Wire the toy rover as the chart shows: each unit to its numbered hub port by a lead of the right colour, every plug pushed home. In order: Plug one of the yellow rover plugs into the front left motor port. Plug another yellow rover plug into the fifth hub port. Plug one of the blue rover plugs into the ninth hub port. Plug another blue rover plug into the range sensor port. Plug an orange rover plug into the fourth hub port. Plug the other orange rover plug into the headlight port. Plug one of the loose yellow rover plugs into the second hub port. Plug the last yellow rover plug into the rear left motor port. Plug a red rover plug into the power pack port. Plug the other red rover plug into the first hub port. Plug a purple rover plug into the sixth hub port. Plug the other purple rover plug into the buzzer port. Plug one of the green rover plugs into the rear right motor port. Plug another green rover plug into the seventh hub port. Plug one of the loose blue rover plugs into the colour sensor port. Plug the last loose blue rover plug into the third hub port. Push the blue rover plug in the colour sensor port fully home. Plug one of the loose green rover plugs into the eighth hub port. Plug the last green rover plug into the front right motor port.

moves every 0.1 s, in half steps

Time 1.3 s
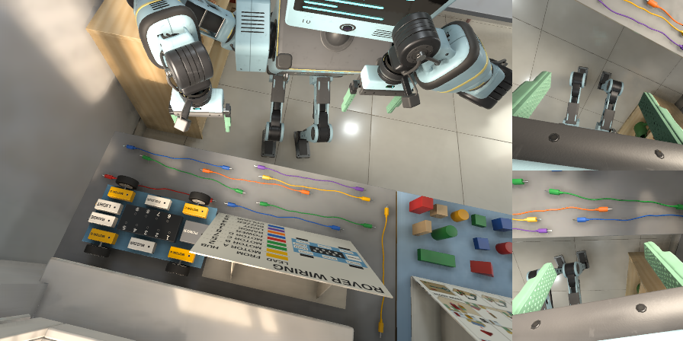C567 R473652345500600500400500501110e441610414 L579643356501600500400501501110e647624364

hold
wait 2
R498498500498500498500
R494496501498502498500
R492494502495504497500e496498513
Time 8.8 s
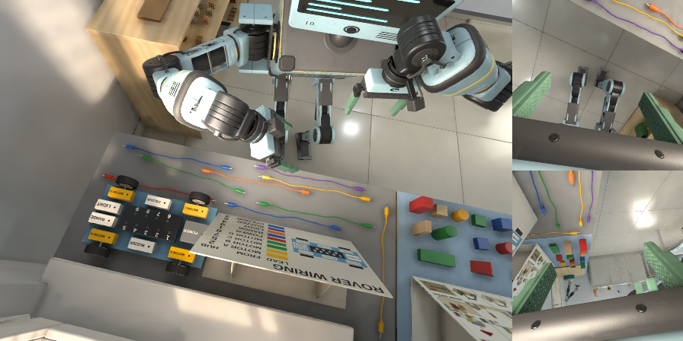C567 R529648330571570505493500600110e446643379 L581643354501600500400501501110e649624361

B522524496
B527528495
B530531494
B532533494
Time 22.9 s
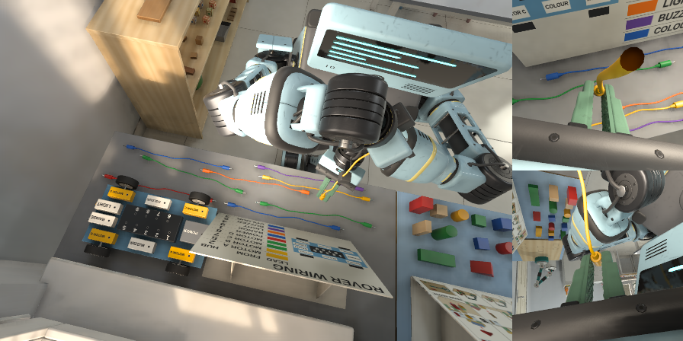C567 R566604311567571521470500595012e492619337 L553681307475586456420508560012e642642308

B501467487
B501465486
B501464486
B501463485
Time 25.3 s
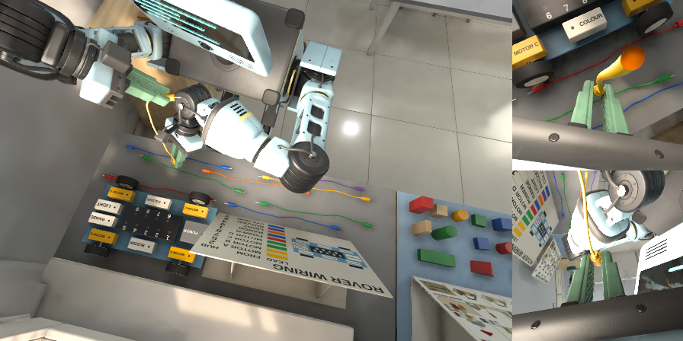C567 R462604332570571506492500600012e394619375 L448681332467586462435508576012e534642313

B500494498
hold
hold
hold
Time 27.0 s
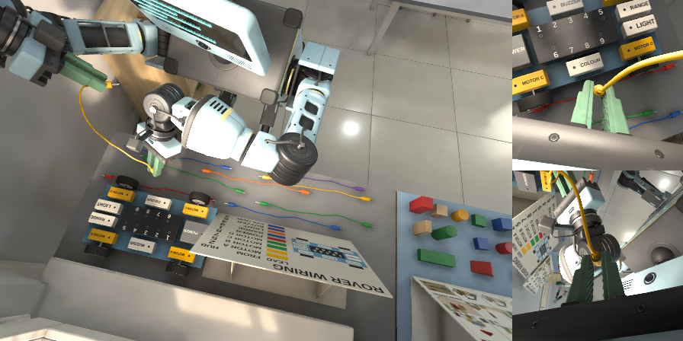C567 R430607341559581504478511597012e378620388 L438670320470586459425505566012e525638317

R423534503489490514500e471488549 L462498454500490502500
R436534488488488513500e483490536 L464498454500488502500
R449532477488488513500e492496522 L464500452501488504500
R456530474488490513500e497498507 L464500452499488504500
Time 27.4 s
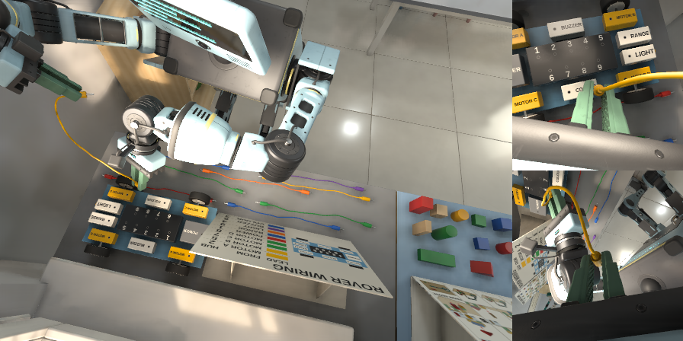C567 R413616340550587501467518593012e373618396 L429670308472586457419503559012e519639319

R458530472488490513500e498502500 L464500454498488502500
R458530472488490513500e498504498 L464498454500490502500
R458530474488490513500 L464500454501490504500
R462536475488490513500 L467506456499488504500
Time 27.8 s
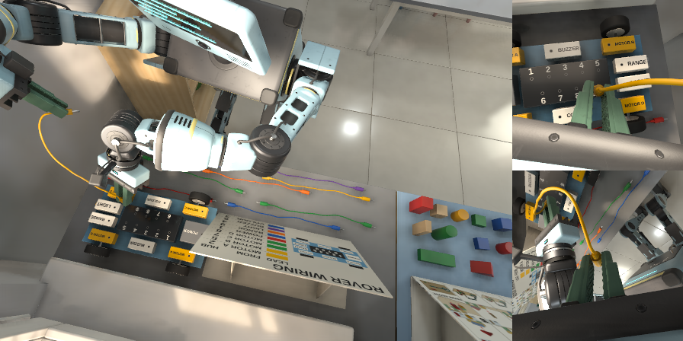C567 R403622334542591496458523588012e372619396 L421670298474585455414502552012e511639323

R468544480488490513500 L470512461498488502500
R475554489489490514500 L476526470500492502500
R481564498488488513500 L486538478500494502500
R487570505488488513500 L493544487
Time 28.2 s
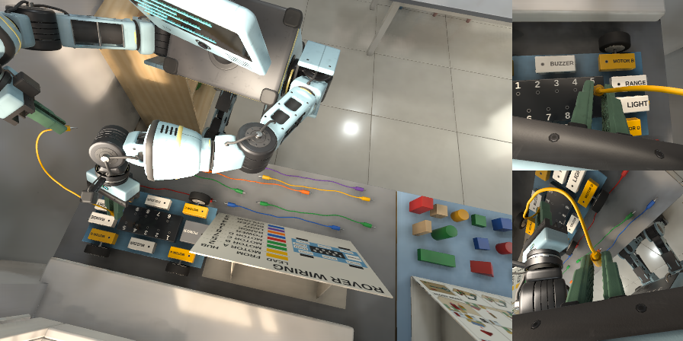C567 R398634331533594491448526582012e367626398 L416675291477585453411500545012e505643326

R490572510488490513500e465532538 L497544494e503518493
R493566516488490513500 L500540498e503516493
R495558517490490510500 L500534500e503512495
R496542513493492507500 L500524500e499512496
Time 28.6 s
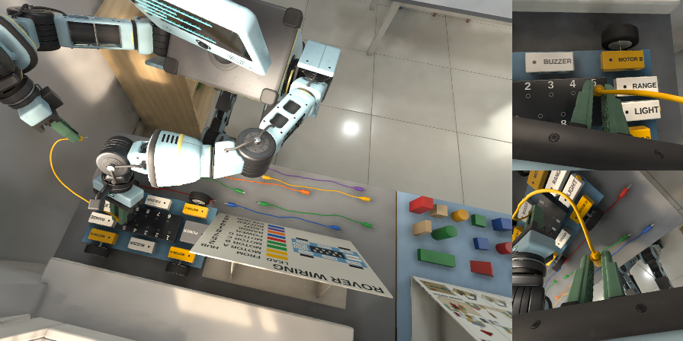C567 R396649334525596485440528575012e360633406 L416684290476585453411500545012e505647325

R497526507495496505500 L500512500e502506498
R501512504
R500502502
hold
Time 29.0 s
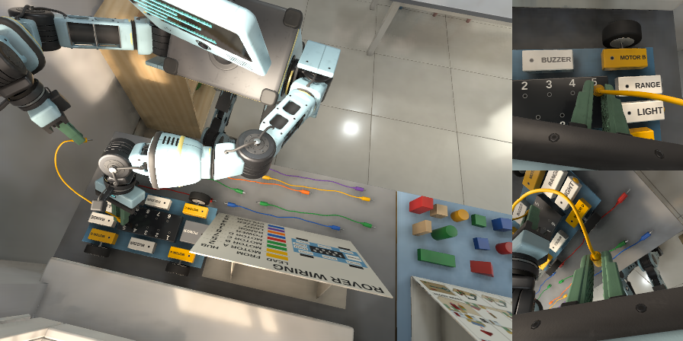C567 R396652335523596483438528573012e358634408 L416686290476585453411500545012e505648324

hold
L500506500
L498510502
L498514500
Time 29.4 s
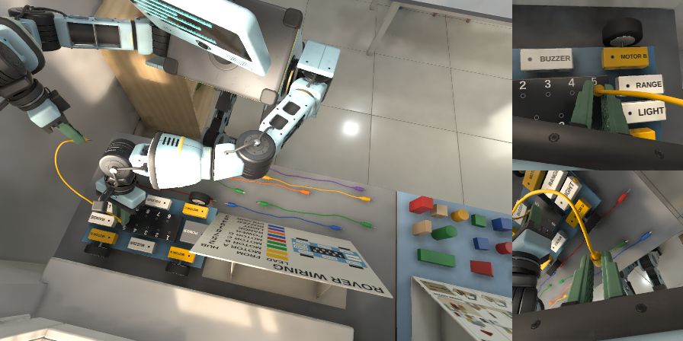C567 R396652335523596483438528573012e359634408 L416687290476585453411500545012e505648324

L500516500
L500520500
L500524500
L500530500
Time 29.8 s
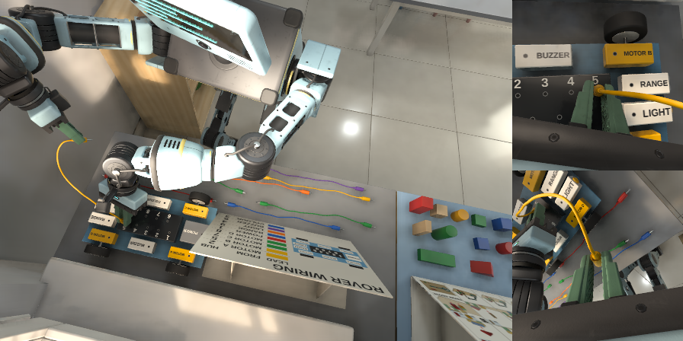C567 R396652335523596483438528573012e359634408 L416691290476585452411500545012e505650324

L500528500
L500524500
L500520500
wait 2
L498512500
L498506500504500499514
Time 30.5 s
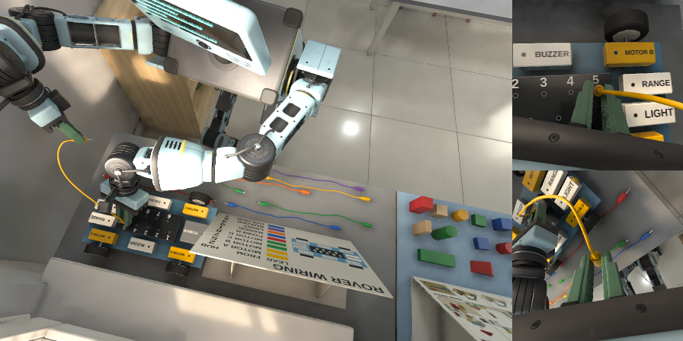C567 R396652335523596483438528573012e359634408 L416692290476584452411500545012e506651323

L500504500502500500507
hold
hold
L500498500
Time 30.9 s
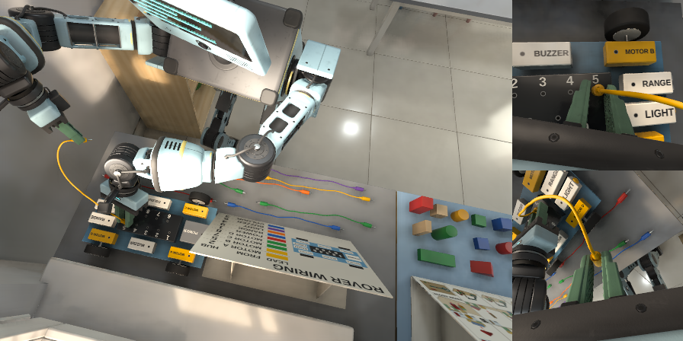C567 R396652335523596483438528573012e359634408 L416692290476585452411500545019e506652323

L501490504
L504478509
R500502498498498500500 L509456517
R501504494496496503500 L515436524e514460499
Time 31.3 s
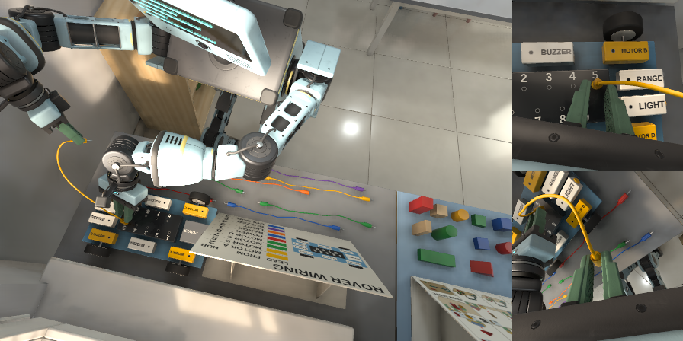C567 R396653334523596483437528572012e358635408 L417685293476585453411500545019e507649323

R504508477493492507500 L524426530e520450498
R508514460488488513500 L535426532
R512520445483484518500 L558440525
R512524438480482522500 L579460519
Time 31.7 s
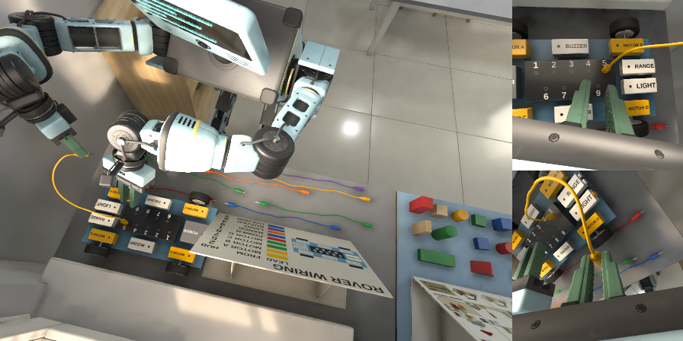C567 R397656325515596475427528562012e360635404 L427671299476584452411500545019e514640321

R512522435478482523500e513512463 L593474516
R512522435478480523500e513516463 L596480514502500500509
R512522435478480523500e512516467 L594484512504498499500
R514520434478480521500e513510471 L586490512506494501500
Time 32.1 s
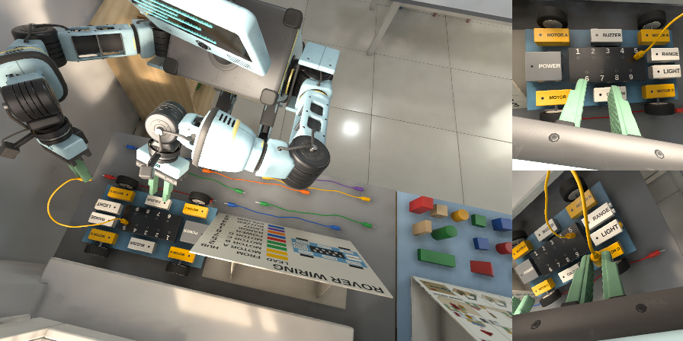C567 R400661310504592461414523546012e363637396 L448666303476585453410499544028e533638315

R514520434478480521500 L565494510513486506500
R514522434480482522500 L548500505518480509500
R513520432480482522500 L535502503522478510500
R512520435478480521500 L531504504525476511500e533510493
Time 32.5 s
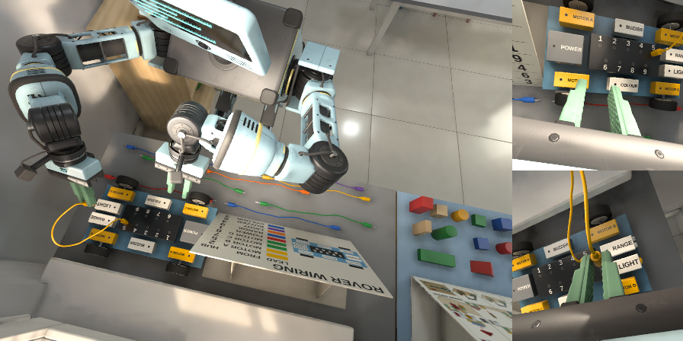C567 R403665295496585447405514529012e367639389 L458666304476589462405487530028e543639313

R512522436478480521500 L529504504523474512500e531508494
R513526440480482520500 L529502504523474512500e531510494
R509538451481484518500 L529502502525476513500
R505552462485486515500e500522492 L527502503523476514500
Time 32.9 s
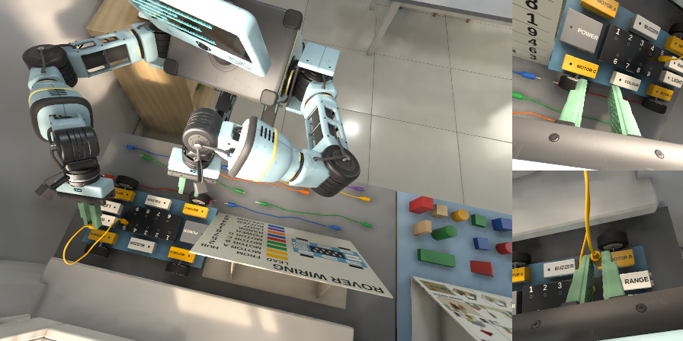C567 R406673283493575434401503515012e369644384 L465667305473592473404474507028e551642312

R502558477492492510500 L525500505523476512500
R500560490496496503500 L525500505520478510500
R499548496 L521502502516484509500
R500526498 L513500502511490506500
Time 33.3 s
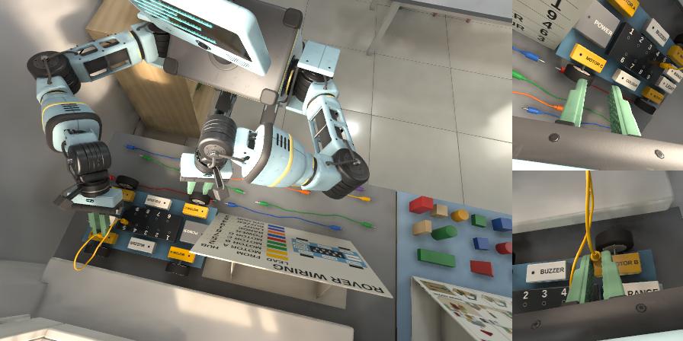C567 R406684281493573432401501512012e369649383 L470666306469593482406466489028e557645311

R500510500 L506500501
L502500500502498500500
hold
R500500500
hold
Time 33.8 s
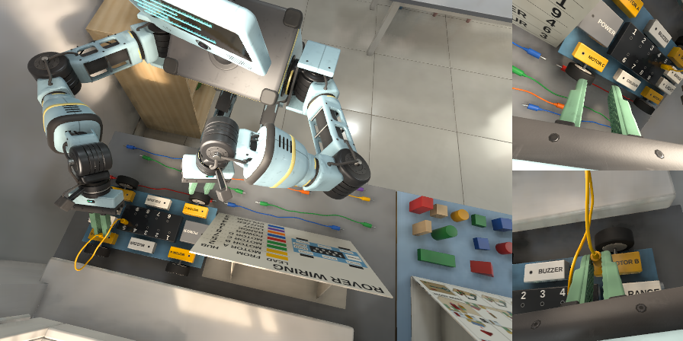C567 R406685281493573432401501512012e369650383 L470667306469593483407466487028e558645311

R500502500494500501500
R500506500490500502500
R498508500488500502500
R498506500488500502500
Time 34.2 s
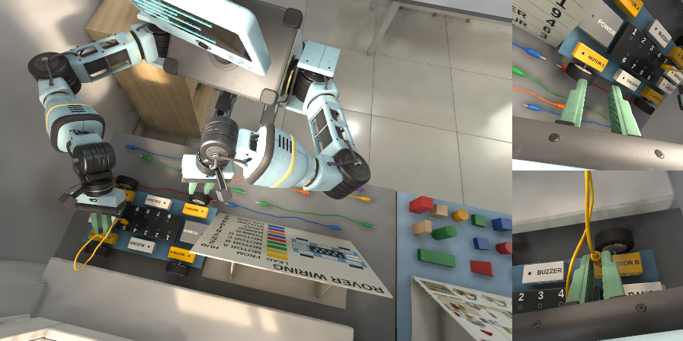C567 R406685281492569428401500512012e367652384 L470667306469593483407466487028e558645311

R500510500
R500514500
R502520500
R500524500
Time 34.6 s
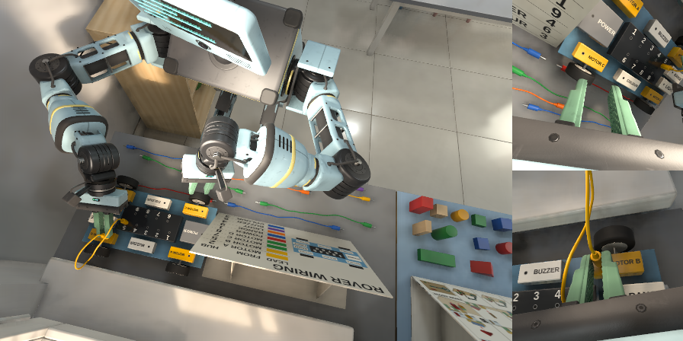C567 R406688281491566425401500512012e367654385 L470666306469593483407466487028e558645311

R500530498e502506498
R500532498
hold
R500522498
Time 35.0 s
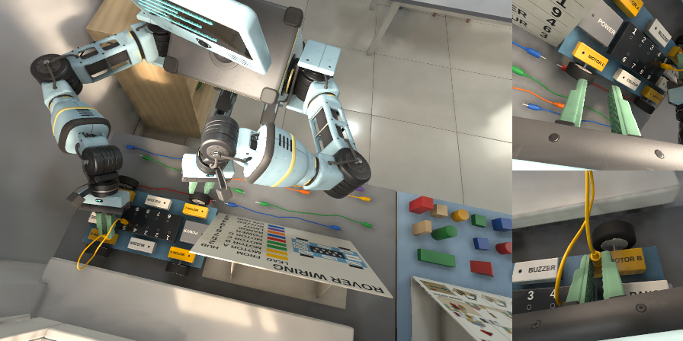C567 R406690281491565424401500512012e367655385 L470666306469593483407466487028e558645311

hold
hold
R500514498
R498508498504500501514
R500506498504500499507
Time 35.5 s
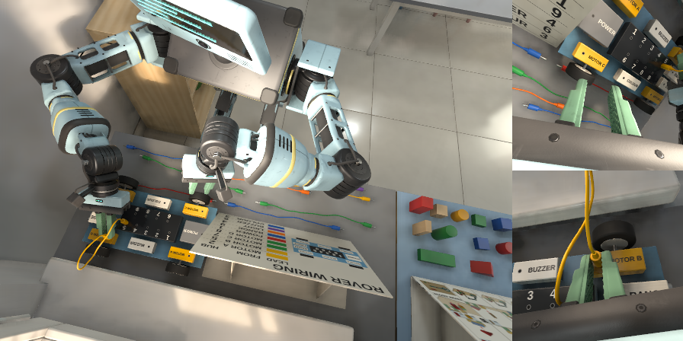C567 R406690281491565425401500512012e367655385 L470667306469593483407466487028e558645311

hold
R500498500
R500496502
R499488506 L504500501505494503500
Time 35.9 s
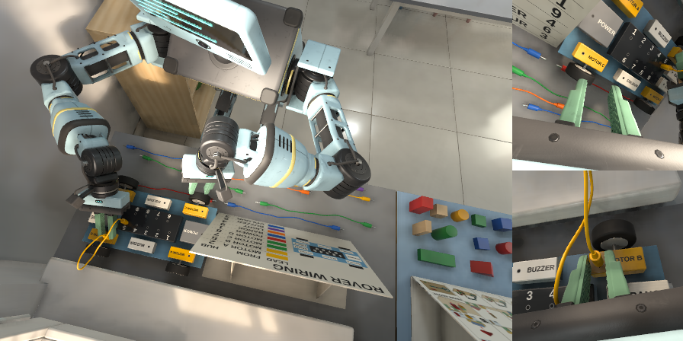C567 R406691280491566426401500512019e367655385 L470666306469593483407466487028e558645311

R500474510 L513502502509488506500
R504450520 L523502502516484509500
R506428531 L529500504521478512500
R506414540e491456524 L531500504523474514500
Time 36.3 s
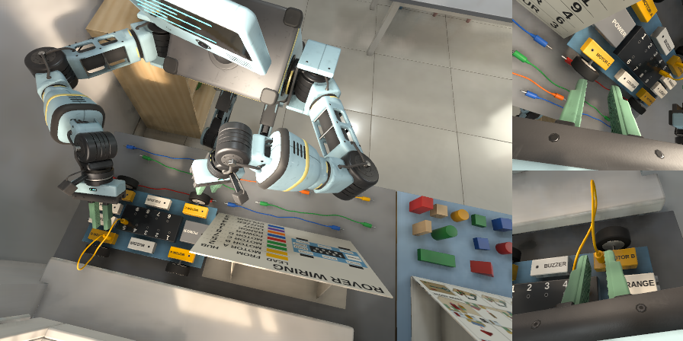C567 R407678286491566425401501512019e365650388 L475667307463592490413462468028e564648311

R507408544500500502540e492448524 L529498504525474513500
R510418549504500501540e495454525 L529500504525474511500
R517434558508500498538e498462521 L531498504525474511500
R534466571514500497500e498470519 L531500502525476513500
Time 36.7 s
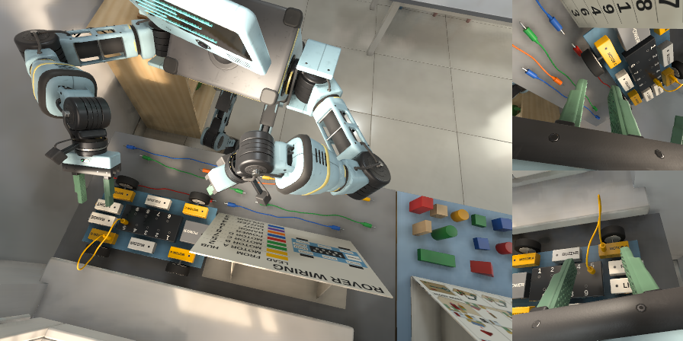C567 R410662298491569428401500512063e364640393 L482666308455589499426462445028e574652313

R549498584520500498500e502478510 L529502502525476513500
R555514591522500498500e500482510 L527508503523474514500
R555520593524498497500e500494502 L521516504523474514500
R557520593524498497500e504502491 L516522501525474513500
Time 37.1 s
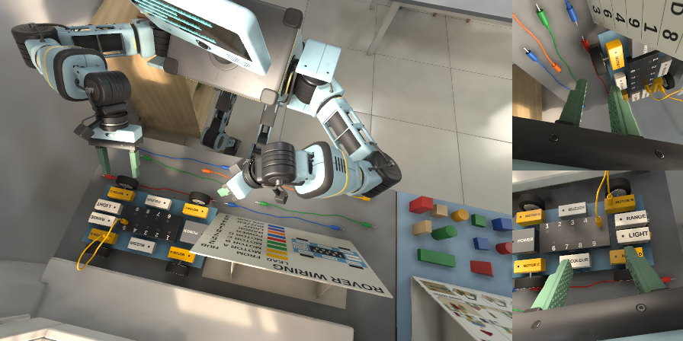C567 R420664316493578438401500511065e364637396 L487668309446584504440466427028e584657316

R554520587522498498500 L515526501525474513500
R539516564518500497500 L515528501525474513500
R524510538512500498500 L515526501523476512500
R511506516 L515526501523476512500
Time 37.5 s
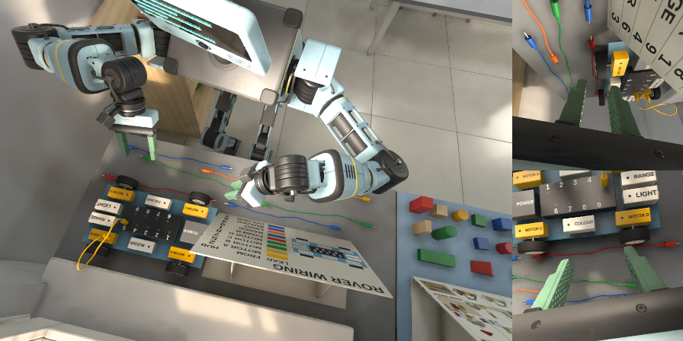C567 R429667331494586449401500510065e365636394 L491675309436576508462477410028e593663321

L515526501525474513500
L515526501525474513500
L514526499523474514500
L512528500523476512500
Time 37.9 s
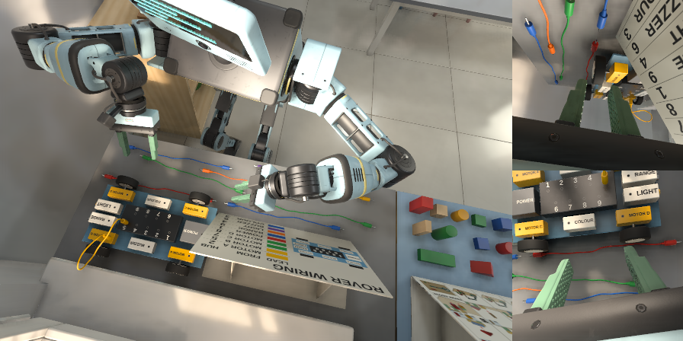C567 R429667331495586449401500510065e365636394 L494681309427568507482492402028e602668327

L510534500520478510500
L500550500514486507500
L492562500507494505500
L489554498
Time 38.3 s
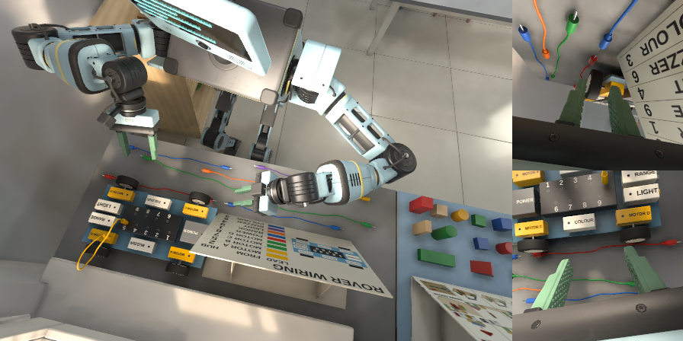C567 R429667331495586449401500510065e365636394 L493692309423563507492501400028e607672331

L492536500500498500500e498506500
L496518501
hold
L500502500
hold
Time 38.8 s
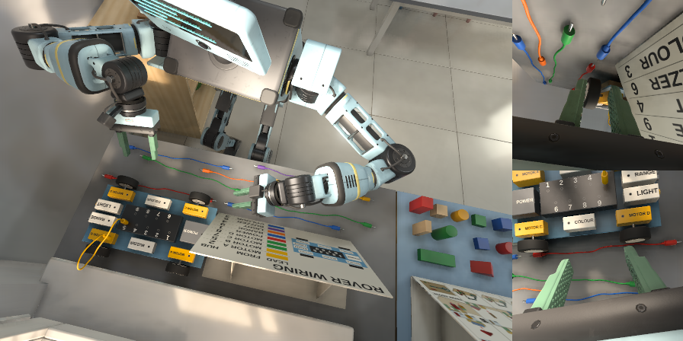C567 R429667331495586449401500510065e365636394 L492695309423563506492500400028e607673331

L500504500
L496516501
L492534502
L486550503
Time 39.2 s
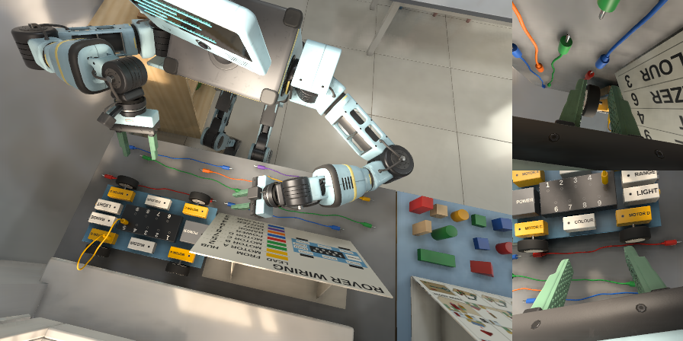C567 R429667331495586449401500510065e365636394 L491700309423563506492500400028e606675331

L486556503500500502500
L490544502
L494526501
hold
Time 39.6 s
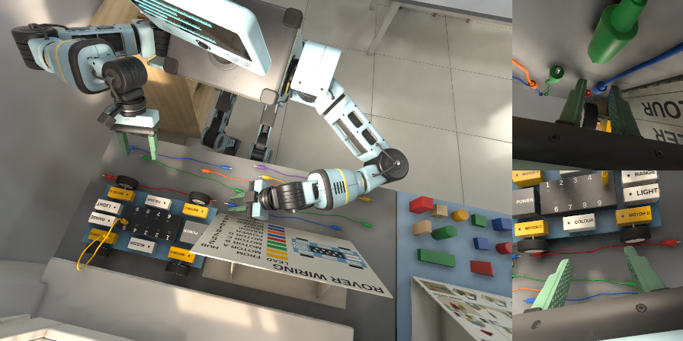C567 R429667331495586449401500510065e365636394 L489709310422563506492500400028e605679331

hold
L500500500500500500472
hold
hold
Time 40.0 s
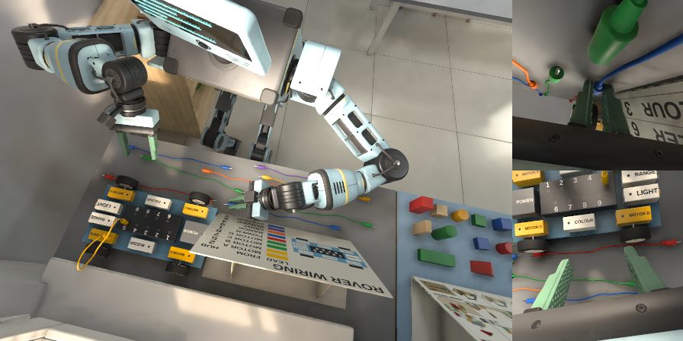C567 R429667331495586449401500510065e365636394 L489709310422563506492500400013e605679331

hold
L500498500
L504484499
L506464499
L502440502499504496500
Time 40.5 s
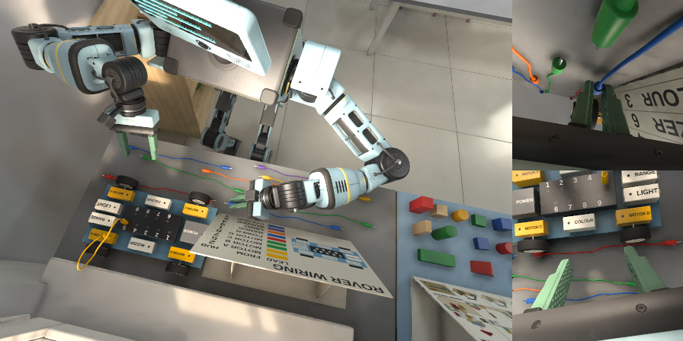C567 R429667331495586449401500510065e365636394 L490705310422563506492500400012e605678331

L493422504499508494500e481468477
L481410508499512494500
L472408512498516492500
L468406514498518490500
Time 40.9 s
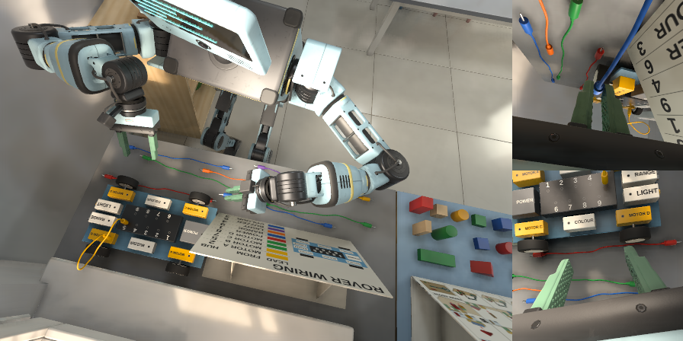C567 R429667331495586449401500510065e365636394 L486686311426567512484500401012e598671324

L466404515498518490500
L466404515496518491500e431446461
L468404514496518491500
L471406516498518490500
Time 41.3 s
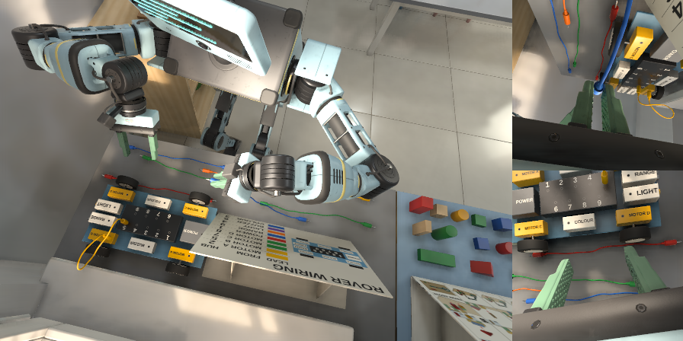C567 R429667331495586449401500510065e365636394 L479665314434572520470500405012e583660316

R502500500 L472410514498516492500
R504502499 L483426507499512494500
R510502500500498500500 L496444503499506496500
R534506495500494500500 L509460496
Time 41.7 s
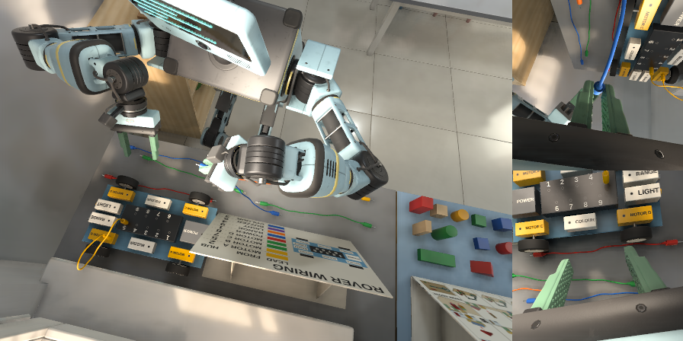C567 R430667331495586449400500510065e366636393 L476648316440576526461501408012e571650313

R560512492500492500500 L519466492
R580518490500488500500e541490449 L520470490
R590520490500486500500e550486445 L518468490
R592520490500484500500 L515466495
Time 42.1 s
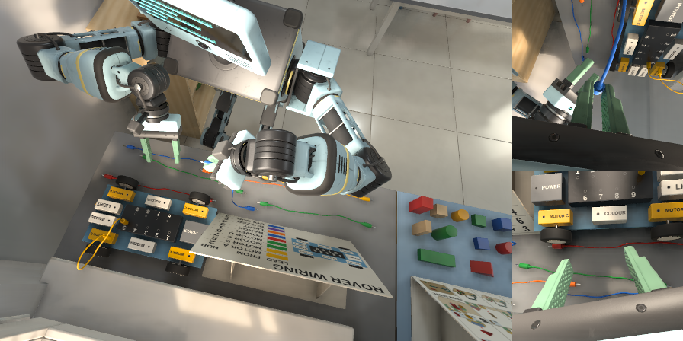C567 R444670329498586449400500503065e375634382 L479642315440576526461501408012e572646313

R594520490500484500500 L511462496
R594520490500484500500 L504456499500502502500
R594518490500484500500 L500446500501502504500
R593518488500486498500e568498454 L498428500504500507500e483462507
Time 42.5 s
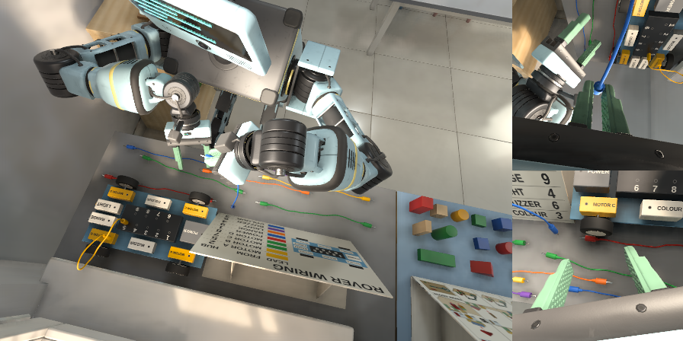C567 R467675327505586449401499489065e389634370 L481631314439575526461500408012e570641314

R594520490500486498500e570498460 L496412501505498513500e485458509
R592520490498484500500 L496402501505498517500
R584520492500486500500 L496404501507500517500
R562514494500490498500 L496428501507500513500
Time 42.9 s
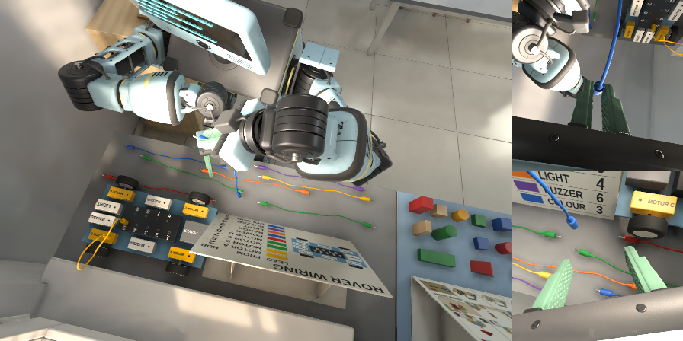C567 R487680324510586450402499479065e405635362 L480610314431566529461500408012e565632316

R538508497500492498500 L498456502504500509500
R518502498 L498480502
hold
hold
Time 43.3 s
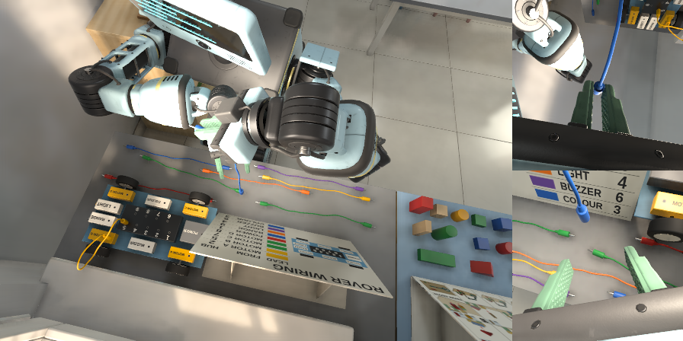C567 R492681324513586451403500475065e409636360 L480604315429563530461500408012e563630316

hold
hold
hold
hold
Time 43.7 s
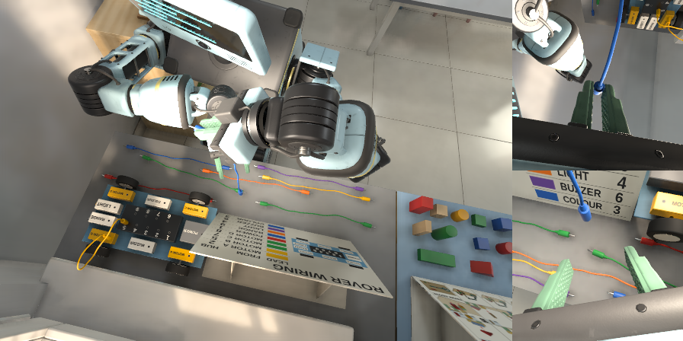C567 R492680324513586450403500475065e409636360 L480604315429563530461500408012e563630316

hold
hold
hold
hold
